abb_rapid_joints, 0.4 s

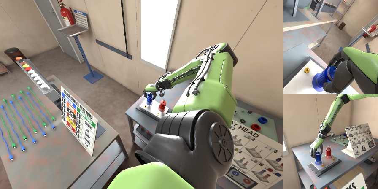R joints -53 92 91 3 84, 368 -506 940, 0 -2 -100, 99 15 0, 38, tips 14 19 124, 24 71 126, 6 72 125, -10 41 61. Torso joints 836. Base. Head -52 50. Camera 97 -60 1587, 40 -51 -77, -79 -61 0
MoveAbsJ [-53.2,91.8,91.1,3.2,84.2], vmax, fine, tool0;
g_MoveTo 37.5;
Set_thumb [14.4,19.1,124.1];
Set_index [23.7,71.4,125.5];
Set_middle [6.3,71.8,124.7];
Set_ring [-9.7,40.6,60.7];
Set_torso [836.3];
Set_base [0.0,0.0,0.0];
Set_head [-52.1,50.0];

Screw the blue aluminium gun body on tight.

MoveAbsJ [-54.0,92.2,95.7,-9.5,97.3], vmax, fine, tool0;
g_MoveTo 21.9;
Set_thumb [16.9,35.5,121.2];
Set_index [22.7,63.7,124.4];
Set_middle [6.3,64.8,122.7];
Set_ring [-9.7,41.6,56.7];
